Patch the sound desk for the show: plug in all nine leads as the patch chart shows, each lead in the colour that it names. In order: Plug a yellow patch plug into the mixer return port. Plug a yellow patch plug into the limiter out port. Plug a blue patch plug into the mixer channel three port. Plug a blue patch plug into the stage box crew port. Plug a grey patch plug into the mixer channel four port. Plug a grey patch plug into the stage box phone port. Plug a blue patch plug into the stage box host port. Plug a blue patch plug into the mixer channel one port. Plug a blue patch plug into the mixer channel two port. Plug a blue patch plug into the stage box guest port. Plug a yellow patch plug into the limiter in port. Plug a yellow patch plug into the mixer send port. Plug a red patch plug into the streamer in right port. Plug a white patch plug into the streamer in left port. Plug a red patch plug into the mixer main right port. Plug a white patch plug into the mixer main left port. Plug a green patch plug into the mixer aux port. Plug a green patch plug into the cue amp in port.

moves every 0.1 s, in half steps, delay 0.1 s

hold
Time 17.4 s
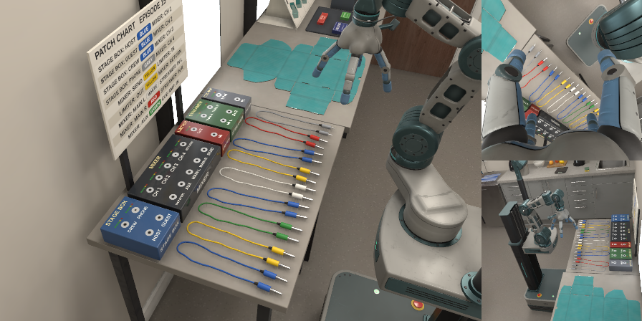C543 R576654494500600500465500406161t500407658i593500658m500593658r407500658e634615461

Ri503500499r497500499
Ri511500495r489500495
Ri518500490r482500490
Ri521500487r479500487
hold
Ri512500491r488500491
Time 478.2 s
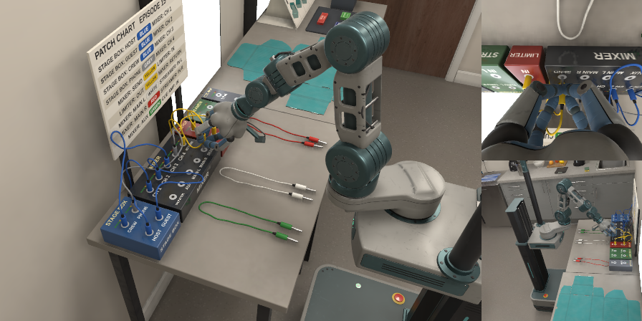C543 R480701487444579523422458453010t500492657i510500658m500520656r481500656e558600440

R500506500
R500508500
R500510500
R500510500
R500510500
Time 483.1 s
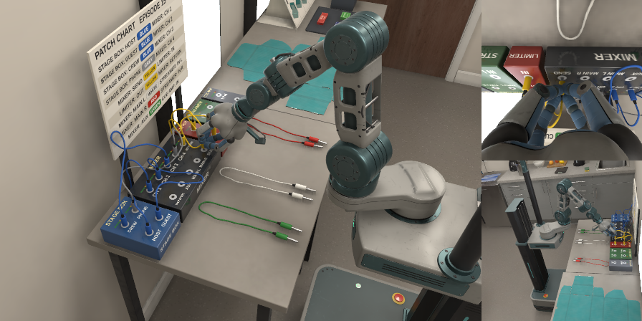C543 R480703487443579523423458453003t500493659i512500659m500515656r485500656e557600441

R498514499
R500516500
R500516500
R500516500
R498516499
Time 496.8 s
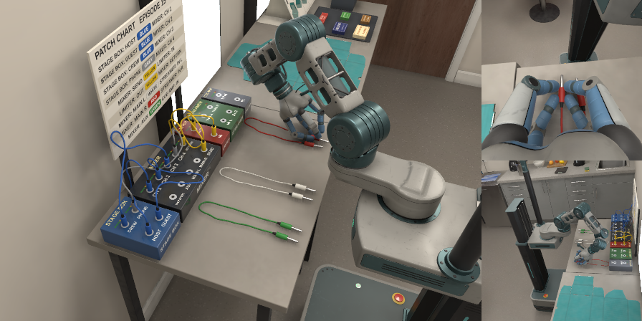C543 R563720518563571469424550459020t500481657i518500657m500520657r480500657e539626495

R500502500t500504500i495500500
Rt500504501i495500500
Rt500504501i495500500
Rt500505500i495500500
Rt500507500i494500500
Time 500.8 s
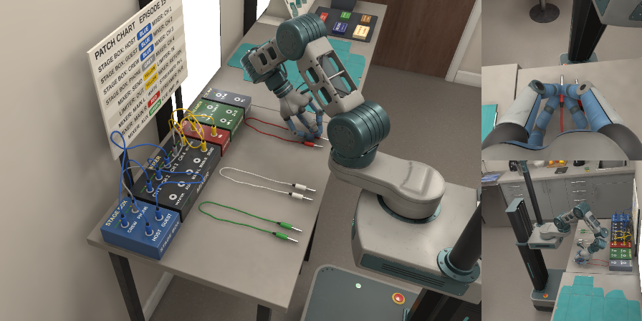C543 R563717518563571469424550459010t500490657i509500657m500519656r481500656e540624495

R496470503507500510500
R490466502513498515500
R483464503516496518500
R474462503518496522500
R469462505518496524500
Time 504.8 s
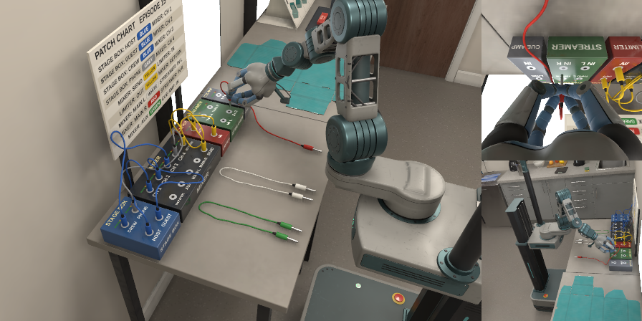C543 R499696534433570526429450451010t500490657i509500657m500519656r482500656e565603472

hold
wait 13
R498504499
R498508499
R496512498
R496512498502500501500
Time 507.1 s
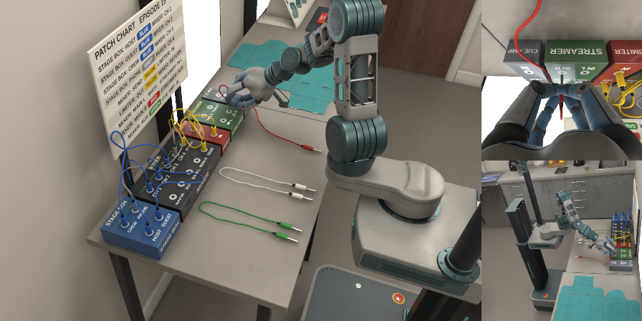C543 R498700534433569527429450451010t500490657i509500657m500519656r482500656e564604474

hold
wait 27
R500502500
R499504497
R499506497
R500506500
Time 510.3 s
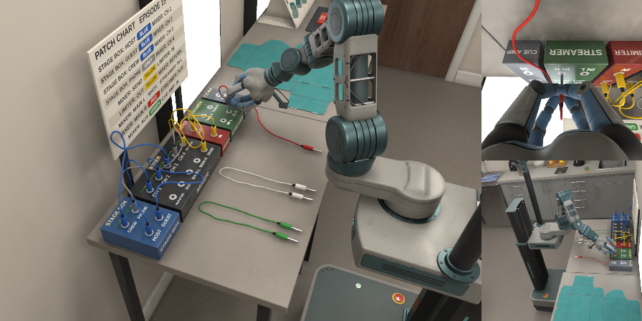C543 R498700533433569527429450451010t500490657i509500657m500519656r482500656e564604474

R500506500
R500508500
R500510500
R500510500
R500510500
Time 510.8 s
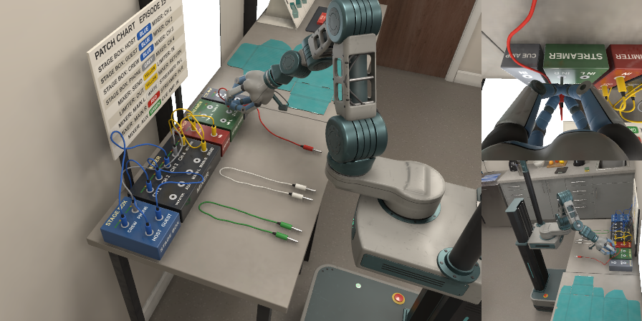C543 R498703533433569527429450451010t500490657i509500657m500519656r482500656e563605476

R500510500
R500510500
hold
R500500500
hold
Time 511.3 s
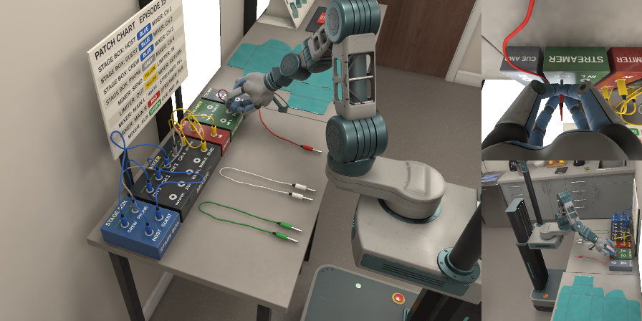C543 R498704533433569527429450451010t500490657i509500657m500519656r482500656e563605477

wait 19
Rt500507496i490500494m500492496r509500496
Rt500500498i498500497m500496498r504500498
Rt500492500i508500500m500501501r499500501
Rt500489500i512500500m500503501r497500501
Rt500491501m500503501r497500501
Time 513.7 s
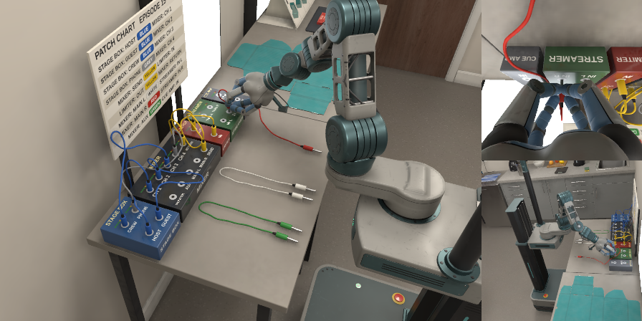C543 R498704533433570527429450451014t500487657i511500657m500519656r481500657e563605477

hold
Rr498500501
Rm500501501
R498496499
R497486501
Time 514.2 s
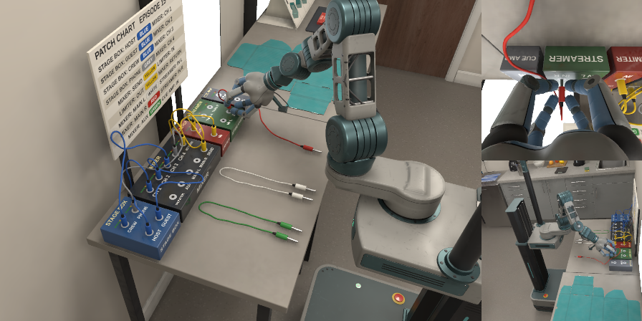C543 R498704533433569527429450451025t500478658i521500657m500522657r478500658e563605477

R496480503m500499500
R496484503
R496492503r501500499
R497496501
hold
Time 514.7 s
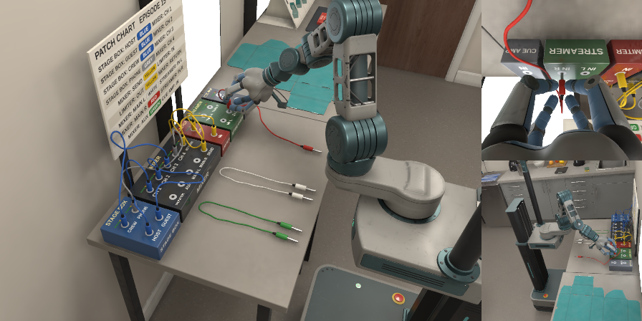C543 R497700534433570527429450451025t500478658i521500657m500522658r478500658e563604475

hold
Rt500505500i496500500m500494499r504500500
hold
Rt500505500i496500500m500494500r504500500
Rt500505500i496500500m500495500r505500500
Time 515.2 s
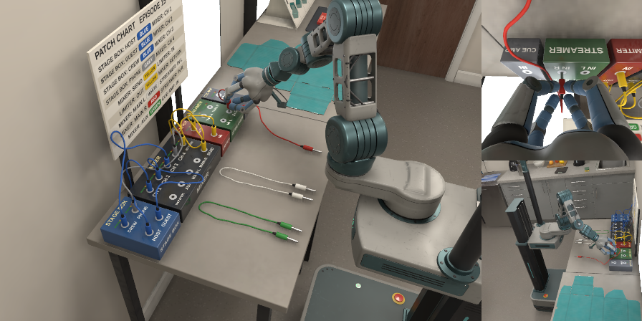C543 R497700534433569527429450451016t500483658i518500657m500517657r481500657e563604474

Rt500505500i496500500m500495500
Rt500505500i496500500m500500499r499500500
Rt500506499i496500500m500501499
Rt500506499i495500500r499500499
Rt500501500i495500500
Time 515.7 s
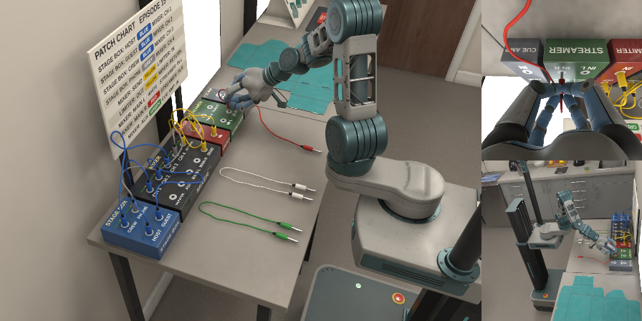C543 R497700534433569527429450451008t500489658i513500658m500517658r482500658e564604474

Rt500499500i494500500
Ri493500499
Rt500505498i494500497m500495498r504500499
Rt500508497i492500495m500493497r507500498
R499502502t500507497r506500497
R499508502t500507497i491500495m500493497r506500497
R500512500i491500495
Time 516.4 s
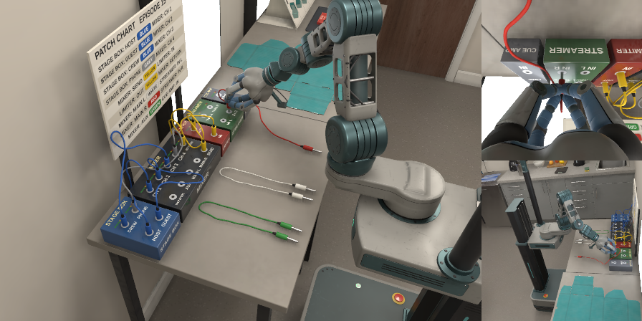C543 R497700534433569527429450451006t500490658i511500658m500515657r484500657e563604475

R500516500
R498516499
R498512499
R498516499
R500516500
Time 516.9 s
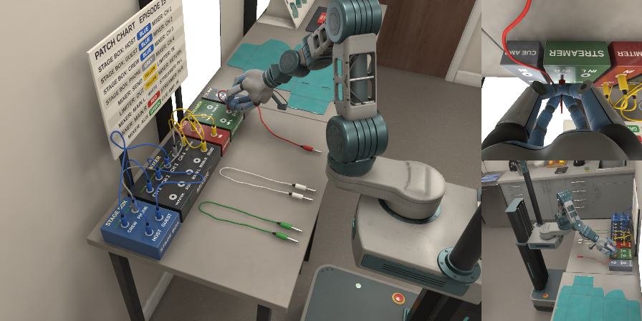C543 R497702534433569527429450450005t500491658i511500658m500515657r485500656e563605476

R500518500
R498518499
R498518499
R498518499
R500516500
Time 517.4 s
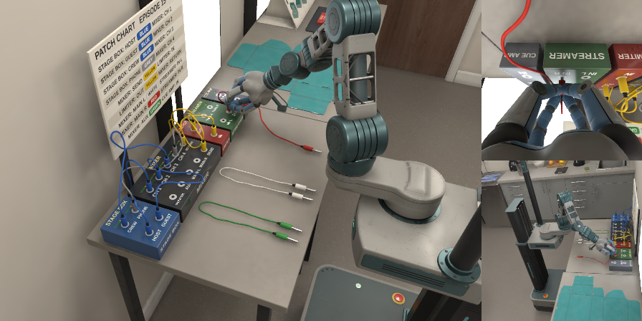C543 R497703534432569527429450450005t500491658i511500658m500515657r485500656e563605477

R498516499
R498516499
R498518499
R500518500
R500516500
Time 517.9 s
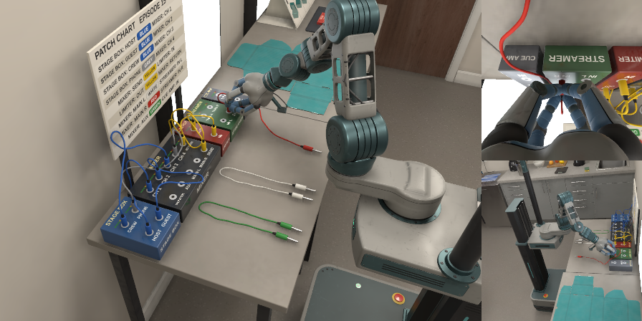C543 R497704534433569527429450450005t500491658i511500658m500515657r485500656e563606478

R500516500
R498518499
R500520500
hold
R500520500496500498500
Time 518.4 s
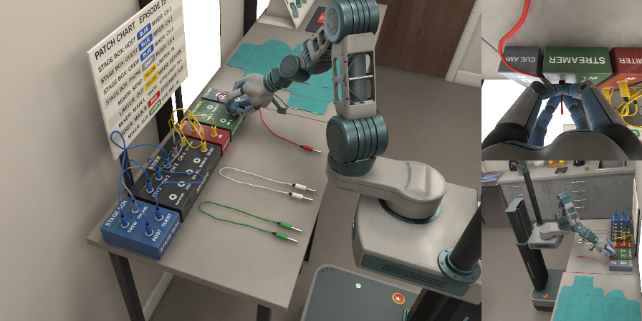C543 R497705534432568527430450450006t500491658i511500658m500515657r485500656e563606479

hold
hold
R498514499
R498508499
R498502499
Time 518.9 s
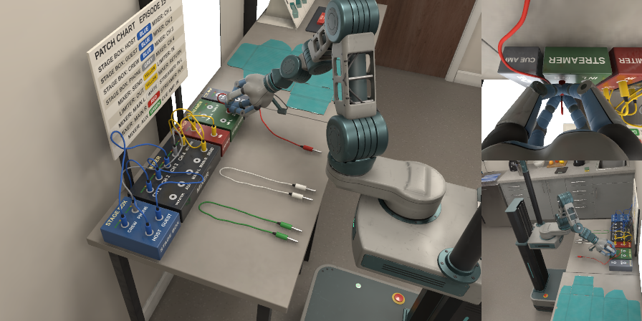C543 R497705534432568527430449450006t500491658i511500658m500515657r485500656e563606479

R498498499
hold
hold
hold
R498498499
hold
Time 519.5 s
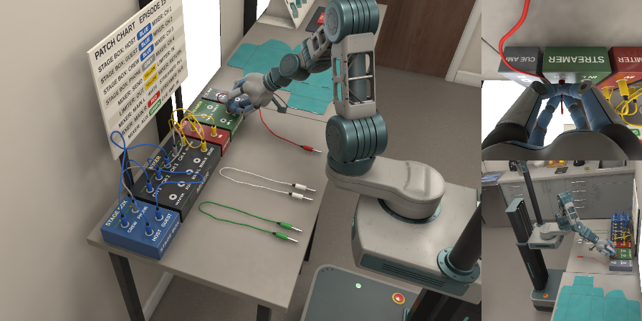C543 R497705534433569526429449451005t500491658i511500658m500515657r485500656e563606478

R500498500
R500496500
hold
R500496500r505500498
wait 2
Ri490500495m500493497
Rt500502498i496500497m500497498r502500499
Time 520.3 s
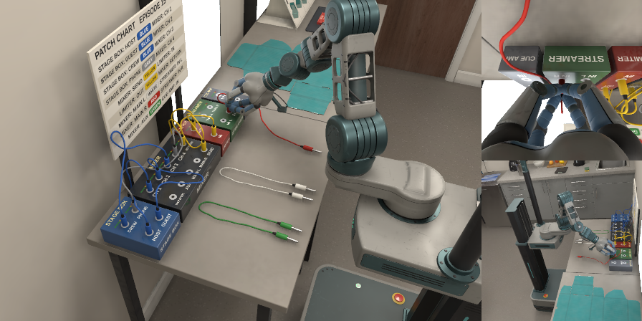C543 R497704534433569526429450451005t500491658i511500658m500514657r485500656e563605478

Rt500492499i506500499m500504500r495500500
Rt500486499i513500499m500509500r491500501
R500498500t500487500i512500500m500510501r491500501
hold
hold
Rm500501500
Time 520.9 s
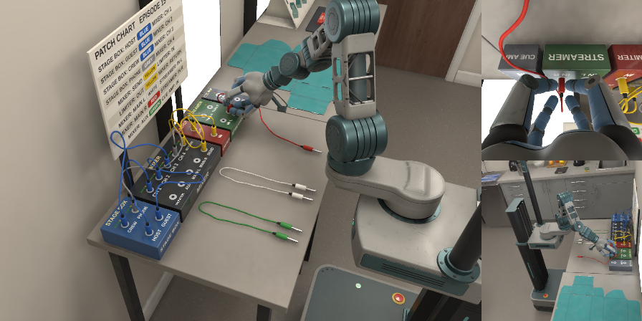C543 R497704534432569526429449451028t500476657i523500657m500523657r477500657e563605478

hold
R503500499
R508496497
R522482490500500496500
R537468487497498492500
R554456479496498489500
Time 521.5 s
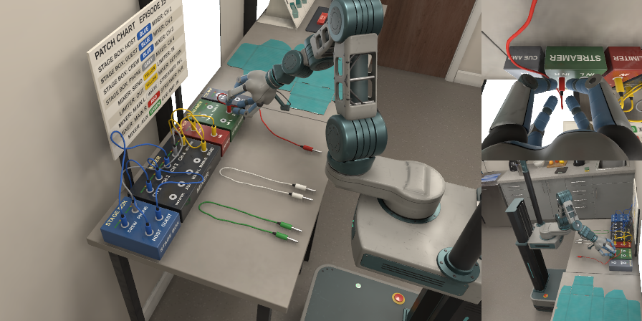C543 R502700532434571525428451451030t500476657i524500658m500524657r476500657e566603473

R564452477494500489500
R564464477492500485500
R555482477487498481500
R544494477483496474500
R536496470482496472500
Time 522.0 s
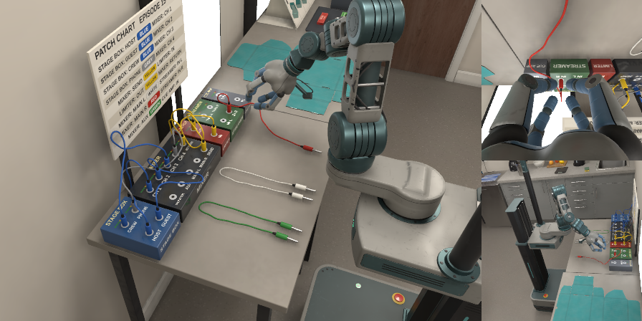C543 R518693525446583518421459454030t500476657i524500658m500524657r476500657e571598460

R530498465482496472500
R527500462480496471500
R522500457481496469500
R519498454481496469500
R517498450481498469500
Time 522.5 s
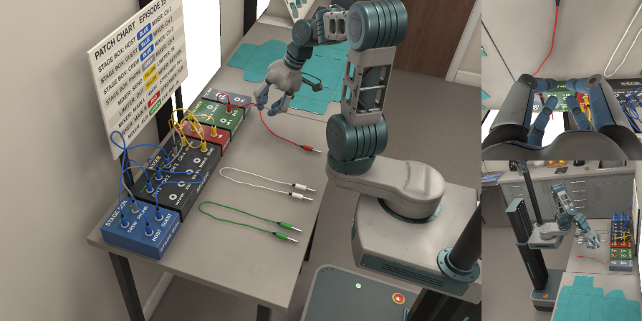C543 R525693514470595502414474457030t500476657i524500658m500524657r476500657e569598455

R516500448481498469500
R516500448481496469500
R517502446483496470500
R516502448483496470500
R518502447483496470500
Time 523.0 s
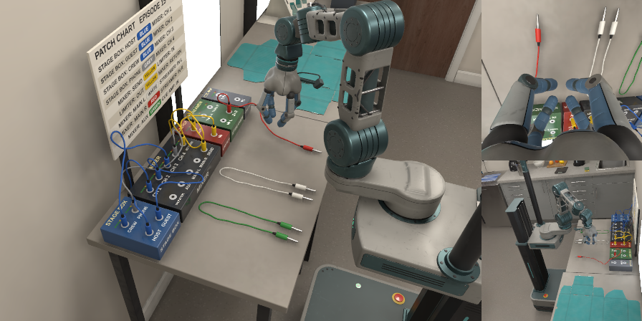C543 R531693499497599486410491458030t500476657i524500658m500524657r476500657e566598453

R519504449486498469500
R520506448489498466500
R520512448494498466500
R521518446495496464500
R523526447496496465500
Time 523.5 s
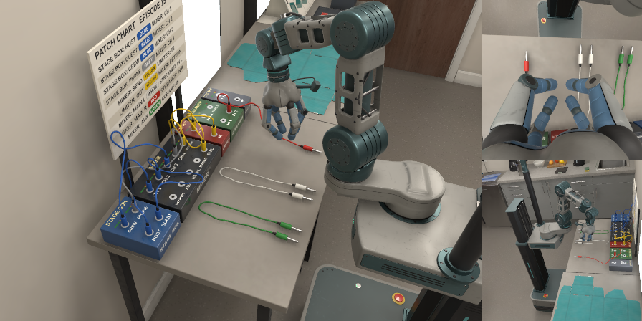C543 R537695487523595478411511456030t500476657i524500658m500524657r476500657e562599452

R521532446496496465500
R522538444496496465500
R520542443496496465500
R522544444498498466500
R522542444497498468500
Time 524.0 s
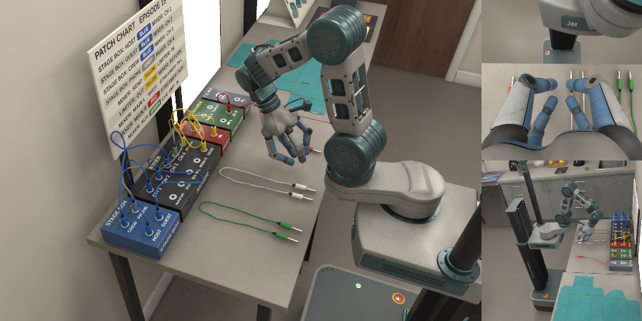C543 R545705470555580476421540453030t500476657i524500658m500524657r476500657e547603452

R517534455498496475500
R510524469500498482500
R505512485
R502504496498500499500
hold
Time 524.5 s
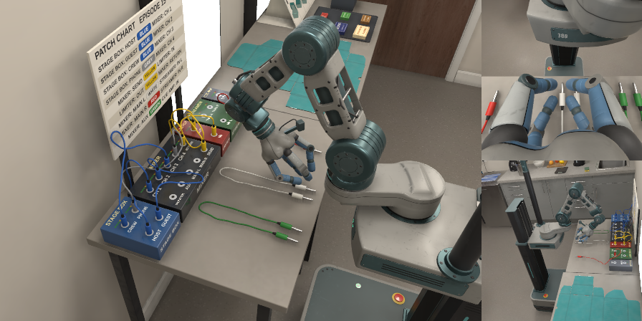C543 R547711463566571476429550451030t500476657i524500658m500524657r476500657e538608452

R500498500500500500500
hold
R500500500
R499504502
R497506501
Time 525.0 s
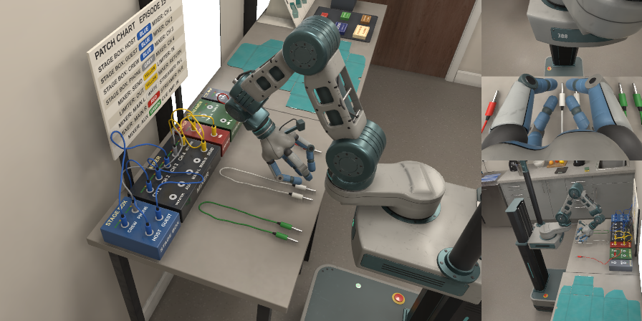C543 R547711463566571476429550451030t500476657i524500658m500524657r476500657e538608452

R497508501
R497510501
R499512502
R499512502
R497510501
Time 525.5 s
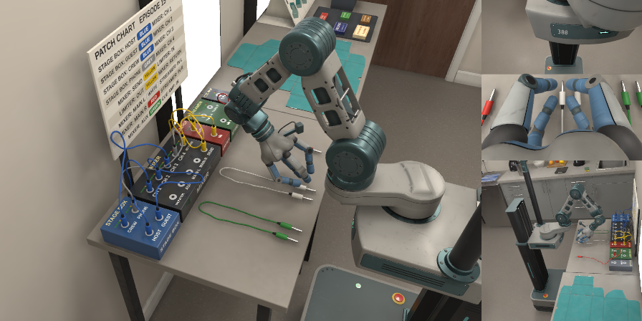C543 R547713463567571476429551451030t500476657i524500658m500524657r476500657e537609453

R497508501500498500500
R500510500
R500510500
R500508500
R498508499
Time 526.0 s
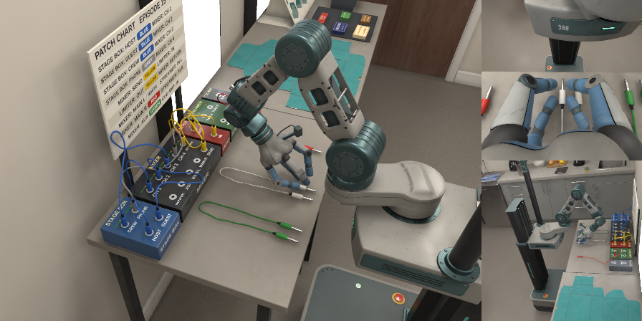C543 R547716463567571477429551451030t500476657i524500658m500524657r476500657e535611454

R500508500
R500508500
R500508500
R500506500
R499506502
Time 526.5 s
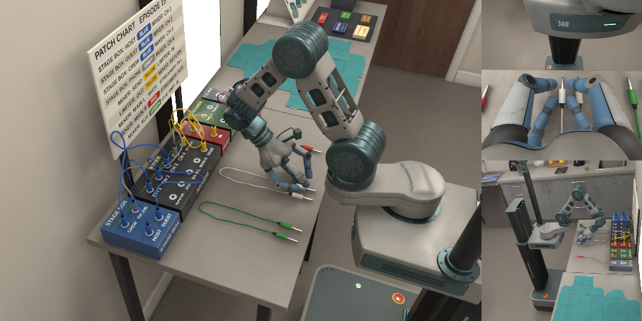C543 R546718463567571477429551451030t500476657i524500658m500524657r476500657e533612455

R500506500
R500506500
R500504500
R500504500
hold
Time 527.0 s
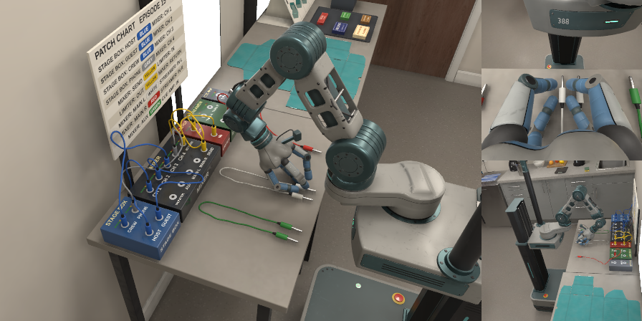C543 R546720463567571477429551451030t500476657i524500658m500524657r476500657e533613455

R500500500
Rr500500501
Rm500501501
hold
Rr499500500
hold
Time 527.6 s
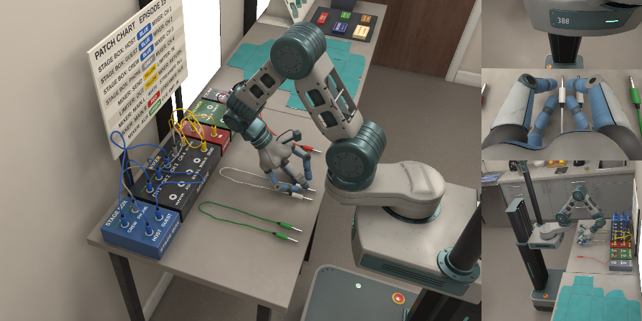C543 R546720463567571477429551451029t500476657i524500658m500524657r476500657e532613455

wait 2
R502502501t500501500i498500500m500500501r501500500
R502504501t500505500i495500500m500495500r504500500
R500506500i495500500r504500500
Rt500505500i495500500m500495500r504500500
Rt500505500i495500500m500501500r498500501
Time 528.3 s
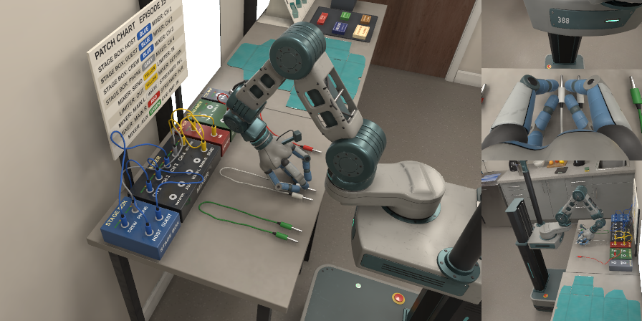C543 R546720463567571477429551451022t500480657i520500658m500520657r479500657e532613456

Rt500505500i495500500r498500500
Rt500505500i494500500
Rt500505500i494500500
Rt500505500i494500500
Rt500505500i494500500r498500501
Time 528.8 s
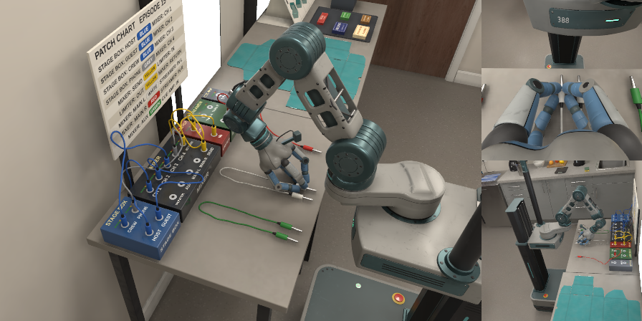C543 R546720463567571477429551451013t500488658i512500658m500520657r479500657e532613456

Rt500506500i494500500
Rt500503498i495500497m500498499r501500500
Rt500505496i491500494m500494497r505500498
Rt500508494i487500491m500489495r510500496
Ri487500492m500489495r510500495
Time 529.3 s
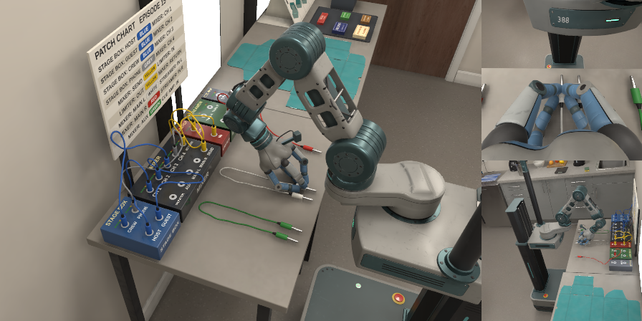C543 R546720463567571477429551451010t500490658i510500658m500519656r480500656e532613456

hold
hold
Rr509500496
hold
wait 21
R500494500
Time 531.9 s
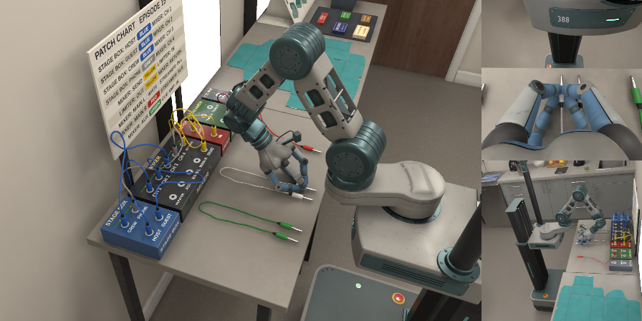C543 R546720463567571477429551451009t500490657i509500657m500518656r481500656e532613456

R500488500
R500480500
R497476501
R497472501500500504500
R496470503502500510500
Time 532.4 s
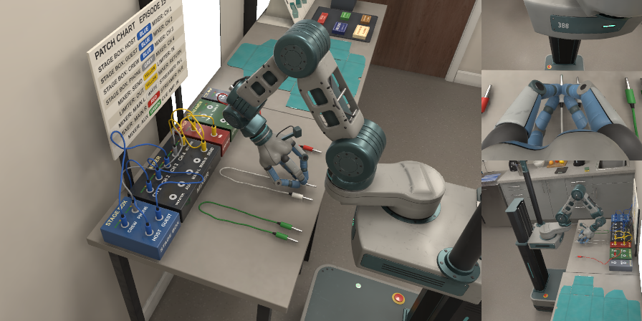C543 R546715463566572477428550451009t500490657i509500657m500518656r481500656e536610454

R495468511506500516500
R490466522509500524500
R485464533510500527500
R480462539510500527500
R473462547510500527500
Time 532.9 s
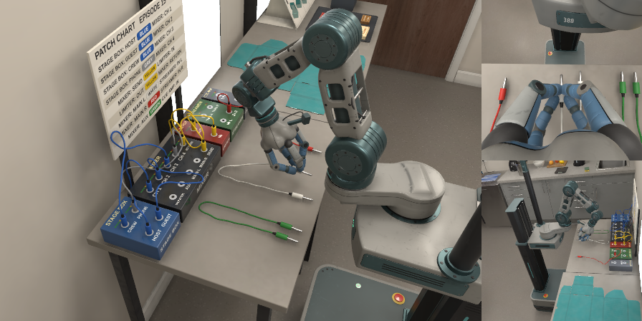C543 R543707469551584482420538454009t500490657i509500657m500518656r481500656e548603449

R471462553510500527500
R471464557510500527500
R468466558510500527500
R469468556510500527500
R468472554510500527500
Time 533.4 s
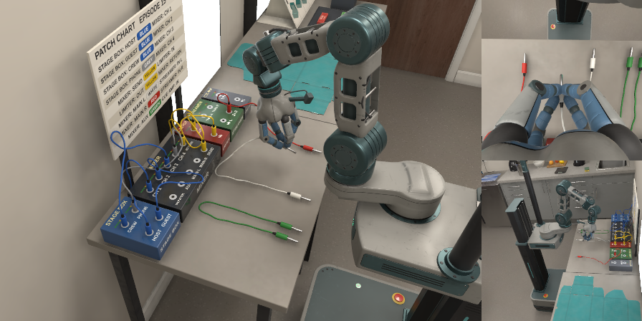C543 R534697484528596490413521456009t500490657i509500657m500518656r481500656e560599447

R468478549510500527500
R471484544510502527500
R471488537509502528500
R473490534509500528500
R473492534511500529500
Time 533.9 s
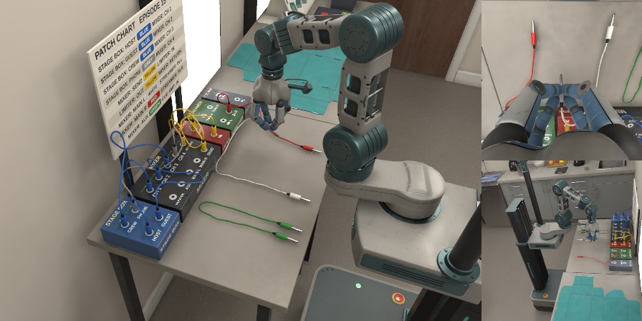C543 R525693496503600498409502458009t500490657i509500657m500518656r481500656e565598447

R470494535511500527500
R469494532510500527500
R469494532509500528500
R470494530511500529500
R470496530511502529500
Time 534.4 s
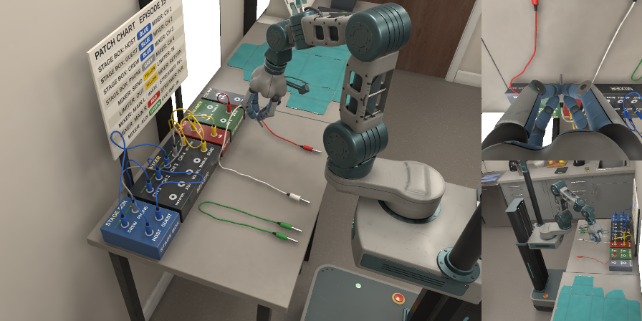C543 R516691505478597508411483457009t500490657i509500657m500518656r481500656e569598447

R469496528511502529500
R469498528510500527500
R470498526510500527500
R470500526511500529500
R471500524511500529500
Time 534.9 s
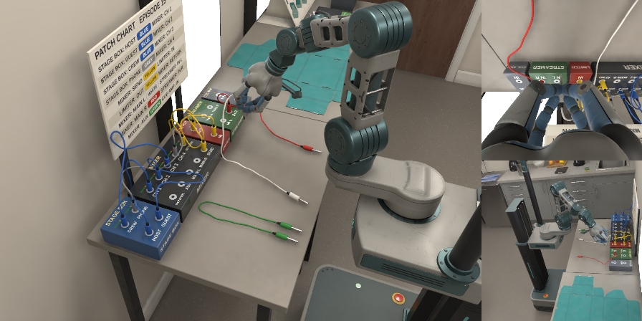C543 R507690513454587517418465455009t500490657i509500657m500518656r481500656e570598450

R472502522510500527500
R473508520508500521500
R474516519506500516500
R474526519503500512500
R474532517504500511500
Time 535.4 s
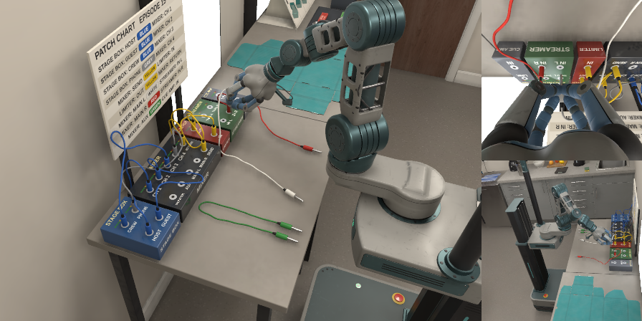C543 R498692519438575522426453452009t500490657i509500657m500518656r481500656e569598457

R479528512503502508500
R487522505502500505500
R493512501502500505500
R499504502
R500500500500500500500
